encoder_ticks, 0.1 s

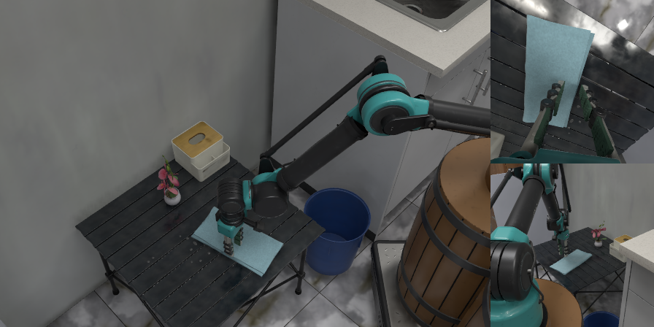R joints -93 75 141 -2 91 34, 177 735 488, 3 -1 -100, -86 51 -4, 32. Camera -718 691 1897, 65 1 -76, 1 -100 0
989,2905,3654,2026,3081,2432,32

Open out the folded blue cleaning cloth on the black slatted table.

988,2906,3654,2030,3084,2443,32
